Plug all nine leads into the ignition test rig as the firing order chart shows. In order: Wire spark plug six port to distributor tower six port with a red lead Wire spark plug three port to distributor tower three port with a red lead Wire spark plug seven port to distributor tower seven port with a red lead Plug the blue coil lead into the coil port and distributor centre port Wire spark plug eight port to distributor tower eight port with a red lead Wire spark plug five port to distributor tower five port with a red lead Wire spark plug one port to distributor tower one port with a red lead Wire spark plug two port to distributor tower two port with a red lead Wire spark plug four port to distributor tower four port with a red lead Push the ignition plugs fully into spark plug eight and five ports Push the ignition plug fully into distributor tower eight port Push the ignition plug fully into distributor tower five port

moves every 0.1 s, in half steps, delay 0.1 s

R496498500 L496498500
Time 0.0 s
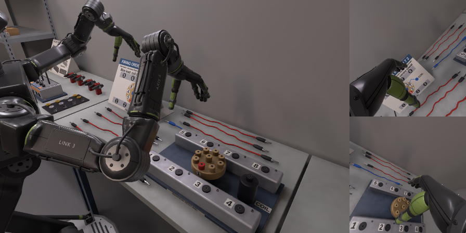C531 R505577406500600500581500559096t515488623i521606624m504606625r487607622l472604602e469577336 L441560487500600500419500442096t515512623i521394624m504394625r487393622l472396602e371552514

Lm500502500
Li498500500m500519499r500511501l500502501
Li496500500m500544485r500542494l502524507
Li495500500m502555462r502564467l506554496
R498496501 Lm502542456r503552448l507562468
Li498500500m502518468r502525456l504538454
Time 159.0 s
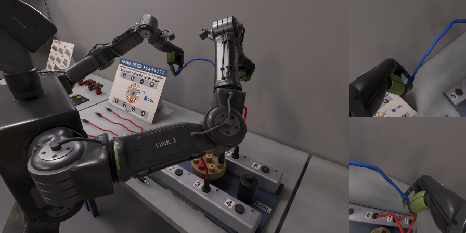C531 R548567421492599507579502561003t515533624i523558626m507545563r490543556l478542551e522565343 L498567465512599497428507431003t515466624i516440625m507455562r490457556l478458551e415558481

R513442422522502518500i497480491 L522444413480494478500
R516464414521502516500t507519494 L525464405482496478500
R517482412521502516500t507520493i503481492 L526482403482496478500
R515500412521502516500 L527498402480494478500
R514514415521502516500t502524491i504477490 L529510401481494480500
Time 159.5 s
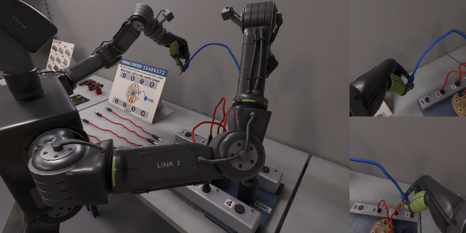C531 R552558402478594527580502560004t518533624i516558625m507545563r490543556l478542551e525568328 L506558442531593482433508426003t517466625i516440625m507455562r490457556l478458551e424556476

R512524416521502516500t500522492i503479491e496548411 L526522400483496479500
R510530412521502516500t500519493i503481492e489552410 L525534401482496478500
R510536412522500518500e480558414 L525540405480496478500
R511546419522500518500t500524490i504477489 L526544409480496478500t501478491i503519492
R511556428521502516500t501528488i503472486 L525554414480496478500
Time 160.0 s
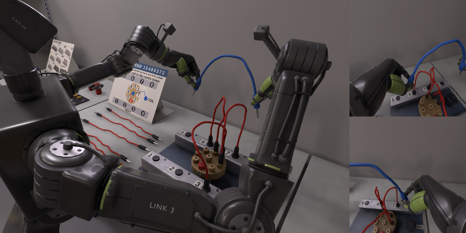C531 R555567378465581546581501559004t519533624i519559625m507545563r490543556l478542551e523582304 L515566414550581469438508422003t517466625i516440625m507455562r490457556l478458551e436563468

R507566437521502516500t502532485i505469483 L525568423482496478500
R498576452523502515500t502536482i507466480 L523582438482494478500e519568475
R495588467521502516500t503539479i509463477 L517592449480494478500e509576478
R491594482521502516500t503540477i509461475 L512596465480496478500e495588485
R490594494521502516500 L507598479482496478500t501477491i504522491e483590488
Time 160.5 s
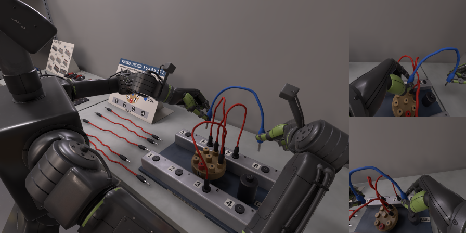C531 R556590365454561564582501557002t518534624i516558625m507545563r490543556l478542551e508603282 L523590394568560458444506418003t517465624i515440625m507455562r490457556l478458551e443586459

R490584503515500513500t503539478 L504586489487496482500t501479492i504520492e479578490
R492572506509500509500 L501570493490498489500e482558491
R493548504504500504500 L501546497495498494500e488534495
R496526502503500501500t501533484i508465480m500500499 L500526500
R498510501t499525489i506471486m500501498r500501499l500501499 L496510502
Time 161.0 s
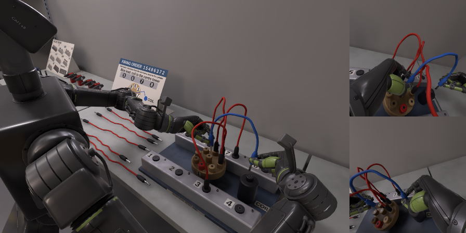C531 R555606366450552570582502557002t518535623i516559625m507545563r490543556l478542551e501613281 L524606392574550455446505416003t515465624i518440625m507455562r490457556l478458551e439599457

Rt498518493i504479491
Rt498517494i504480492
Rt498518494m500500501l500500501
R496498500
Rt503519493r500499501
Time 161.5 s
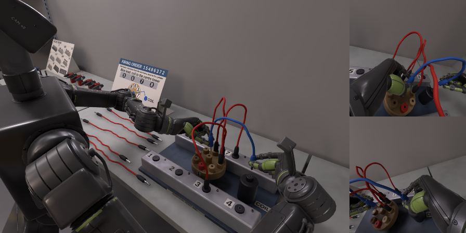C531 R555607366450552570582502557004t513533624i521558625m507546562r490544555l478542550e500614282 L524608392574550455446505416003t515465624i518440625m507455562r490457556l478458551e438600457

hold
Rt508519493 L496498504t505479492
hold
Rt509518494i498480491
hold
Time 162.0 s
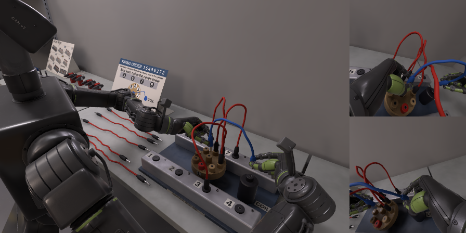C531 R555607366450552570582502557003t513534623i519558626m507546562r490543556l478542551e500614282 L524608393574550455446505416003t515465624i518440625m507455562r490457556l478458551e438600458

hold
Ri503482492
hold
hold
Rt500520493
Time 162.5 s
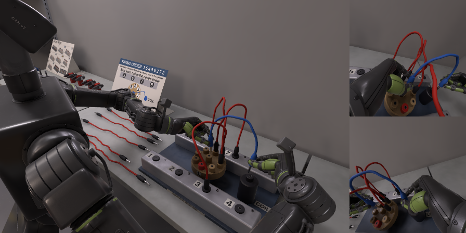C531 R555607366450552570582502557004t519532624i516558625m507546562r490543556l478542551e500614282 L524608393574550455446505416003t515465624i518440625m507455562r490457556l478458551e438600458

hold
Lt505479492
hold
hold
Rt499520493
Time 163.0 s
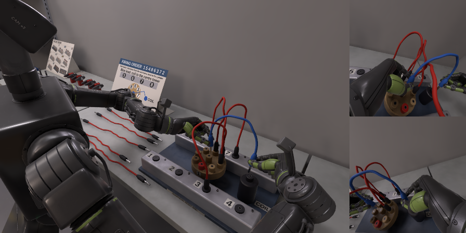C531 R555607366450552570582502557004t519533624i516558625m507546562r490543556l478542551e500614282 L524608393574550455446505416003t516465624i518440625m507455562r490457556l478458551e438600458

hold
R498498501
R500500500 L497502499
R500504500 L496506497
R501508502 L495510498
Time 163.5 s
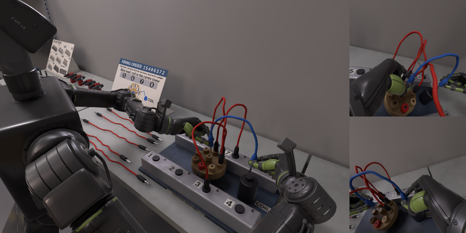C531 R555608365450552570582502557004t518533624i516558625m507546562r490543556l478542551e500614282 L524608393574550455446505416003t516465624i518440625m507455562r490457556l478458551e438600458

R501512502 L495512498
R500514500 L496516500
R498516501t499520493i504481492 L497516499
R498516501 L498516501
R497512499 L498516501t504477491i502523491
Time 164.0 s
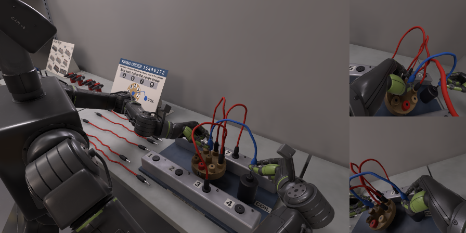C531 R556612366450552570582502557004t517533624i517558625m507546562r490543556l478542551e499615283 L524612392574549455446505416003t518465624i518440625m507455562r490457556l478458551e437603457

R497508499 L498516501t503473488i503527488e500500500
Rt500524491i501477489 L500516500t502469485i502531484
Rt500528488i501472486 Lt502465483i502536480
Rt502532485i504469483 Lt501463480i507538478
R498500501t502528488i506473487 Lt501460477i509540475
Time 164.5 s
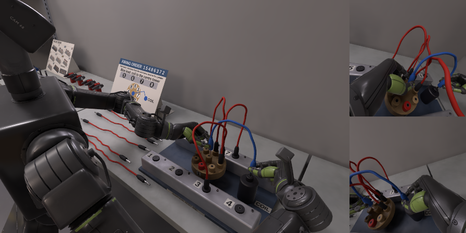C531 R556614366450552570582502557004t516533624i516558625m507546562r490543556l478542551e499616283 L524613393575549456447505416001t522463624i516440625m507455562r490457556l478458551e436603457

Rt502532485i506470484 Lt500461477
Rt503536482i507466480 Li509541474
Rt503539479i508463477 Lt499463479
Rt504541477i509461475 Lt498464479i510543473
hold
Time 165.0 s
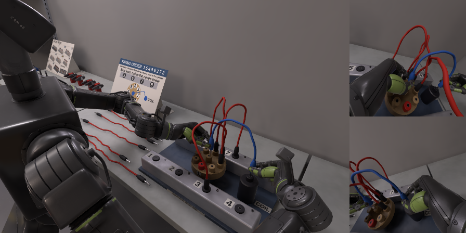C531 R556614366450552570582502557003t517534624i516558625m507546562r490543556l478542551e499616283 L524613393575549456447506416000t522460623i515438625m507455562r490457556l478458551e437603457

Rt504540478 Lt497466480
L496504496
L496498496
L496490496t497466480i510545472
L496482497
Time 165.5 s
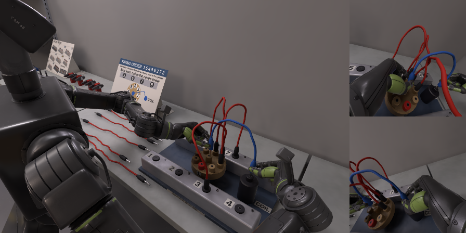C531 R556614365450552570582502557003t517534624i516558625m507546562r490543556l478542551e499616283 L524612392574550456446505416000t521460623i515437625m507455562r490457556l478458551e437603457

L498476501t497467482i509543474
L496482502t496474487i508538480
L496488500t495482492i506531486m500499499r500499499l500499499
Lt495487495i505526490
Lt498484494i504523491
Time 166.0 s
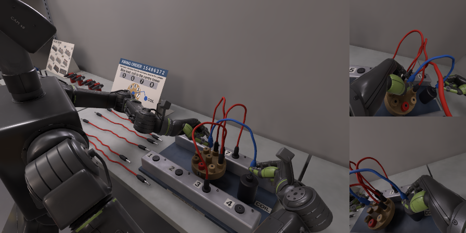C531 R556614366450552570582502557003t517534624i516558625m507546562r490543556l478542551e499616283 L523609392574550455446505416002t515464624i516440625m507455561r490456555l478458550e438602457

L498498501t500481493m500500501
Lt502479492r500501501l501501501
hold
hold
hold
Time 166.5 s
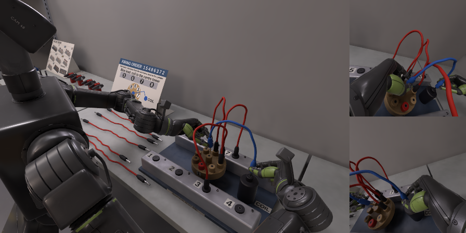C531 R556614366450552570582502557003t517534624i516558625m507546562r490543556l478542551e499616283 L523609392574550455446505416002t512465624i516441625m507455562r490457556l478458551e438601457

hold
Lt504480493i504520492
Rt503540478
hold
hold
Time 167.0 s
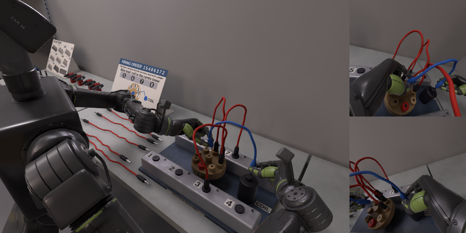C531 R556614366450552570582502557003t516534624i516558625m507546562r490543556l478542551e499616283 L523609392574550455446505416001t512464624i522442625m507454562r490457556l478458551e438602457

hold
Lt506481493
Lt508479492i498522490
hold
Lt508481493i499520491
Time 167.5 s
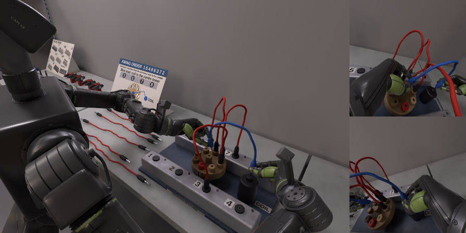C531 R556614365450552570582502557003t516534624i516558625m507546562r490543556l478542551e499616283 L523609392574550455446505416001t513464624i517441625m507454562r490457556l478458551e438602457

Li504519492
Lt503480492
hold
Lt501478491i502520491
Li502521491
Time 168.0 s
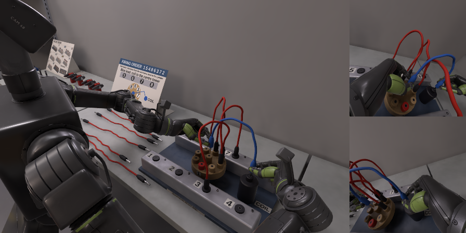C531 R556614365450552570582502557003t516534624i516558625m507546562r490543556l478542551e499616283 L523609392574550455446505416002t517465624i517442625m507454562r490457556l478458551e438602457

L498498501498500501500t501477490i503522490
L498500501494500501500t502476490i504522490
L498500501490500503500t501482492i500516492
L498500501487500504500t502485494i499513494m500501501e497500504
L499502503485500505500t500502503i499496503m500502512r500503510l501503509
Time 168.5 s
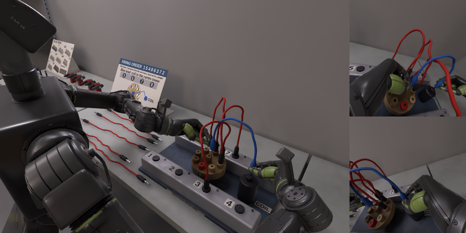C531 R556614366450552570582502557003t516534624i516558625m507546562r490543556l478542551e499616283 L523609392573549452446499416000t514457622i517448623m507454562r490457556l478458551e437602457

Rt502539478i509461474 L499502503485500505500i499497503
L499504503487500504500t500500502i496499502
L499502503488500504500i499504500
L498500501490500503500t502487495i502512495l500499500
L496500502495500503500t503471487i505528486m500500497r500500497l500500498
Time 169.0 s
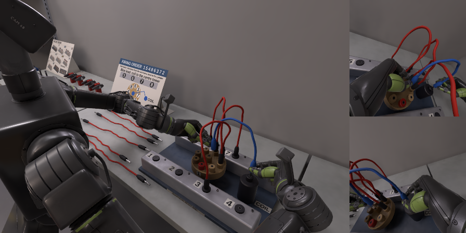C531 R556614366450552570582502557003t516534623i516558625m507546562r490543556l478542551e499616283 L524610392571545446446485417000t515458625i517447626m507456574r490460566l479461560e435604458

Lt504470486i506528485l501500497
L497498499498500501500t503479491i503520491m500500497r500500497l501500497
Lm500500497r500500497l501499497
Lm500500497r500500497
Lt505475488i505526487m500500497r500500497l500500498
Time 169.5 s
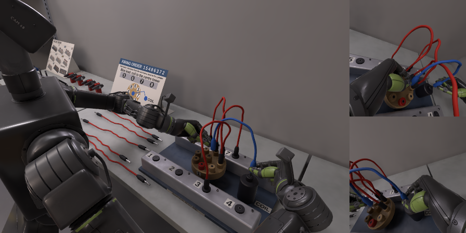C531 R556614365450552570582502557003t516534623i516558625m507546562r490543556l478542551e499616283 L524610392571545445447483417000t513455624i517447626m507456570r490460561l479460556e435604458

Lt505470485i505530483m500500497r500500497l500500498
hold
L498496501503498501500t505483491i504519490m500500501r500500501l500500501
Lt504506499i500498498m500500505r500500504
L497494499504496503500t504519501i498485500m500500506l500501505
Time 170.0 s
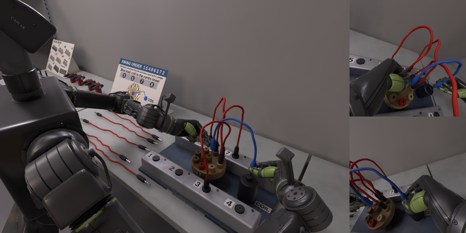C531 R556614366450552570582502557003t516534623i516558625m507546562r490543556l478542551e499616283 L524610392571546446447484417000t512455623i517448625m507456567r490460559l479460554e436604458

L496492500505492506500t503518501i499484501m500500506
L496492500507492505500m500500502r500500502l500500504
L496492500507492505500i499495500m499500502r500500502
L496492502507492505500t500502500r500500502
L496494500505492506500r500500502
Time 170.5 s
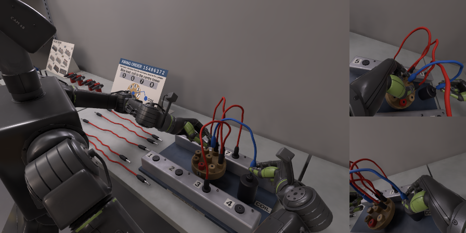C531 R556614365450552570582502557003t516534623i516558625m507546562r490543556l478542551e499616283 L523609393572553455455487412015t515474624i515432625m506456574r491460564l479461560e440601454

L496496500504494504500
L497496499e511488495
hold
L498496501500500500500
hold
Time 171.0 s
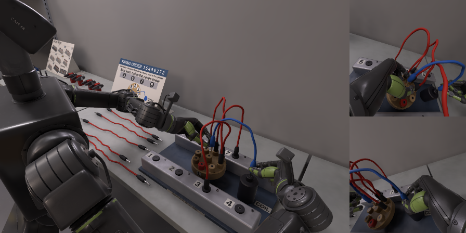C531 R556614365450552570582502557003t516534623i516558625m507546562r490543556l478542551e499616283 L523608392572555458457487410015t515474624i515432625m506456575r491460566l479461560e442599453

hold
hold
L498498501503500501500
L498498501506500499500
L500498504511500499500
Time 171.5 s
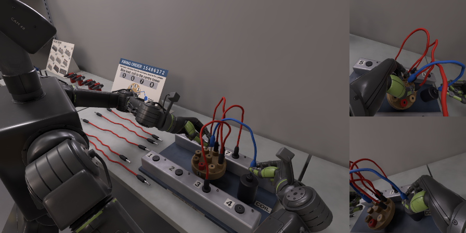C531 R556614365450552570582502557003t516534623i516558625m507546562r490543556l478542551e499616283 L523608393572556459457489410015t515474624i515432625m506456575r491460566l479461560e442599453

L503498505513500498500
L504498504513500498500
L505498502511500499500
L506496499509500500500
L505496497
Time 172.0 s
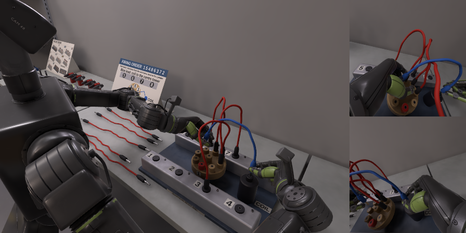C531 R556614366450552570582502557003t516534623i516558625m507546562r490543556l478542551e499616283 L525608394572560465457499410015t515474624i515432625m506456575r491460566l479461560e444597452

L505496497
hold
L500496500
hold
Lm501500500
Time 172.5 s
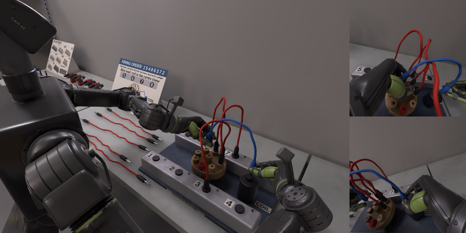C531 R556614366450552570582502557003t516534623i516558625m507546562r490543556l478542551e499616283 L526608393572560466457500410015t515474624i515432625m506456575r491460566l479461560e445596451

hold
hold
L496498502503500501500
L496496504504500503500
L492494506507500505500
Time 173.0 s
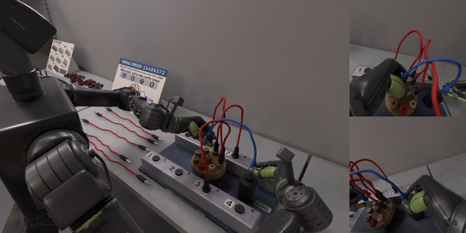C531 R556614365450552570582502557003t516534623i516558625m507546562r490543556l478542551e499616283 L526608393572561467457501410015t515474624i515432625m507456575r491460566l479461560e445596451

L487494511510500506500
L487494511511500508500
L487494511511500508500
L491494509510500506500
L493496508506500504500e504484503
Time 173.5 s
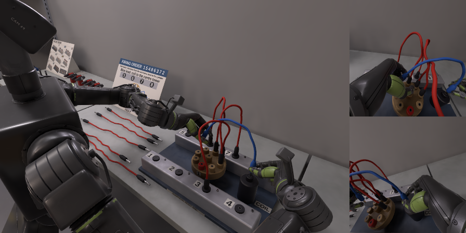C531 R556614365450552570582502557003t516534623i516558625m507546562r490543556l478542551e499616283 L523607396567569473457507410015t515474624i515432625m507456575r491460566l479461560e446593452

hold
hold
hold
L496496502501500502500
L494494505502500504500
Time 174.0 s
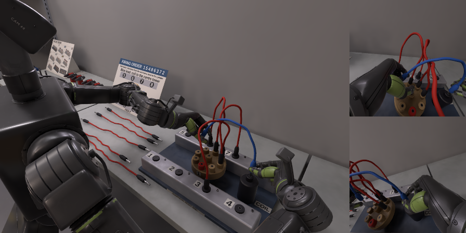C531 R556614366450552570582502557003t516534623i516558625m507546562r490543556l478542551e499616283 L523607397566570474457507410015t515474624i515432625m507456575r491460566l479461560e446591453

L493492508504500504500
L489492510505500506500
L489492510505500506500
L489492510505500506500
L491494509503500505500
